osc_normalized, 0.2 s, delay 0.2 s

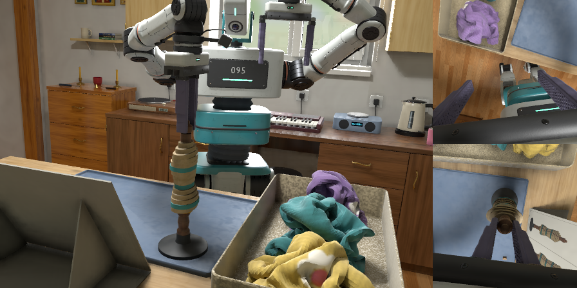R 597 -172 314, 0 0 -100, 89 -47 0, 29. L 281 120 455, 0 0 -100, 0 -100 0, 128. Base. Camera 1515 -181 514, -96 8 -25, 8 100 4

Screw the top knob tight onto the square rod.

[0.000, 0.000, 0.000, 0.000, 0.000, 0.000, 0.30, 0.000, 0.000, 0.000, 0.000, 0.000, 0.000, -1.00, 0.000, 0.000, 0.000]
